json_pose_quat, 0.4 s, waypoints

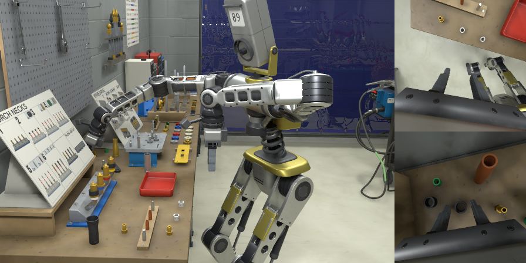R 623 -421 28, 38 -20 -91, -47 -88 0, 47. L 375 223 183, 0 0 -100, -46 -89 0, 47. Base. Camera 940 1171 618, -46 -84 -29, -88 47 1
{"right": {"position": [0.623, -0.421, 0.028], "rotation": [0.052, 0.947, -0.235, 0.211], "gripper": 0.047}, "left": {"position": [0.375, 0.223, 0.183], "rotation": [0.001, 0.971, -0.238, 0.000], "gripper": 0.047}, "base": [0.000, 0.000, 0.000]}

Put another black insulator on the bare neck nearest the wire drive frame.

{"right": {"position": [0.623, -0.421, 0.018], "rotation": [0.052, 0.947, -0.235, 0.212]}}
